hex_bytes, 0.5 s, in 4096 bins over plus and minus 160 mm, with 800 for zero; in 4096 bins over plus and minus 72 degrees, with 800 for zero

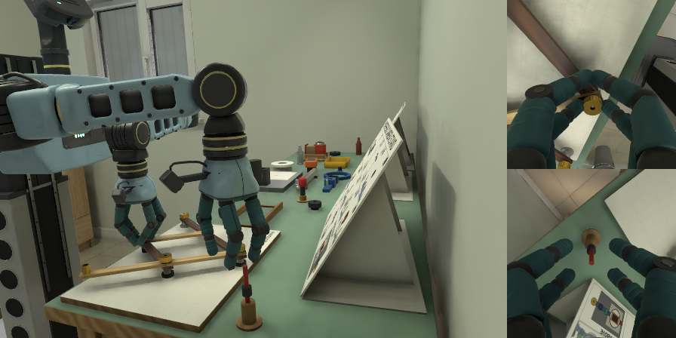R -42 212 484, 0 100 0, -54 0 84, 35, tips 19 -26 131, 19 26 131, -19 26 131, -19 -27 131. L -256 283 736, 0 100 1, -100 0 7, 0, tips 18 6 130, 19 -5 131, -19 -15 131, -19 18 131. Base. Camera 326, -1 20 98, 100 5 0

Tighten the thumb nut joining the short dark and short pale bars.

800800800800800800AF58008008008008008008008008008008008007F58518008057FAA41FFF800800800800800800800800800800800800800800800
